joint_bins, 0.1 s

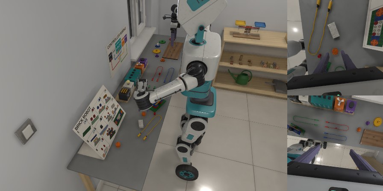R joints 92 97 -64 128 -72 112 -145, 270 -410 1096, 0 0 -100, 0 -100 0, 128. L joints 74 37 -105 108 69 -71 -6, 385 145 790, 0 0 -100, 99 15 0, 52. Torso joints 403. Base. Camera 66 1166 1897, 22 -71 -67, -96 -27 -3

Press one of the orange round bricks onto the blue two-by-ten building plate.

128 128 128 128 128 128 128 255 125 127 127 125 126 130 128 103 128 128 128 128
